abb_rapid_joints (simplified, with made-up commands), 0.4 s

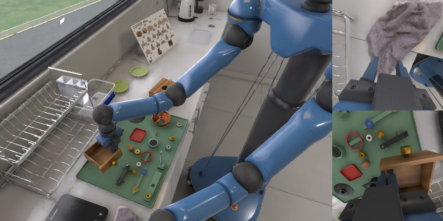R joints -2 52 53 0 -105 -113, 705 -190 963, 0 0 -100, 91 42 0, 9. L joints 1 45 60 1 -96 -48, 719 230 936, 17 -1 -98, -71 -69 -12, 50. Torso joints 671. Base. Camera 749 371 1737, -34 -61 -71, -88 47 1
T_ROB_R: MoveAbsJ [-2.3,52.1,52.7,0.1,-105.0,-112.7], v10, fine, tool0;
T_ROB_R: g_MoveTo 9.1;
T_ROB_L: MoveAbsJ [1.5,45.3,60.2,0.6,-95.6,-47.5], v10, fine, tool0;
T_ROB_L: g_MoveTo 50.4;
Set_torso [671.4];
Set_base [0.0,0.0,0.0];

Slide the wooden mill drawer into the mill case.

T_ROB_R: MoveAbsJ [-2.3,51.9,53.2,0.1,-105.1,-112.7], v10, fine, tool0;
T_ROB_R: g_MoveTo 0.1;
T_ROB_L: MoveAbsJ [-0.2,41.1,78.6,1.4,-104.0,-45.4], v200, fine, tool0;
T_ROB_L: g_MoveTo 42.4;
Set_base [0.0,0.2,0.0];
